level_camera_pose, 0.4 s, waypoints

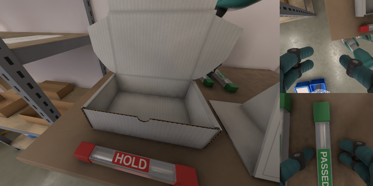R 273 181 378, -4 93 -37, -99 1 13, 40, tips 0 -29 145, 12 28 147, -12 28 147. L -242 -28 108, 0 100 0, 91 0 -42, 39, tips 0 29 146, 12 -27 147, -12 -27 147. Base. Head -10 37. Camera 204, 0 61 79, 100 0 0
R568545345496593463401501513040t500500500i500500500m500500500 L440493277500600500591500458039t500500500i500500500m500500500 B500500500 E500500

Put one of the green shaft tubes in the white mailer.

R568546345496593463401501513031t500505500i500495500m500495500 L440493277500600500591500458040 E499500
